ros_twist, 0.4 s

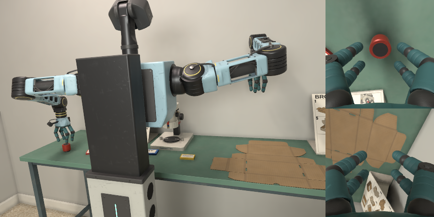R 440 -465 1099, 0 0 -100, 96 27 0, 40, tips 19 -28 131, 19 28 131, -19 28 131, -19 -28 131. L 268 584 856, 0 0 -100, 18 98 0, 53, tips 19 35 131, 19 -35 131, -19 -35 131, -19 35 131. Base. Camera -748 -400 1262, 92 33 -20, 32 -94 -7

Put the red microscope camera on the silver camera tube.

right_twist: {linear: {x: 0.000, y: 0.000, z: 0.000}, angular: {x: 0.00, y: 0.00, z: 0.00}}
right_gripper: {position: 0.040}
right_thumb: {thumb_x: 0.000, thumb_y: 0.000, thumb_z: 0.000}
right_index: {index_x: 0.000, index_y: 0.000, index_z: 0.000}
right_middle: {middle_x: 0.000, middle_y: 0.000, middle_z: 0.000}
right_ring: {ring_x: 0.000, ring_y: 0.000, ring_z: 0.000}
left_twist: {linear: {x: 0.001, y: 0.001, z: -0.069}, angular: {x: 0.00, y: 0.00, z: 0.00}}
left_gripper: {position: 0.054}
left_thumb: {thumb_x: 0.000, thumb_y: 0.000, thumb_z: 0.000}
left_index: {index_x: 0.000, index_y: 0.000, index_z: 0.000}
left_middle: {middle_x: 0.000, middle_y: 0.000, middle_z: 0.000}
left_ring: {ring_x: 0.000, ring_y: 0.000, ring_z: 0.000}
cmd_vel: {linear: {x: 0.000, y: 0.000}, angular: {z: 0.000}}
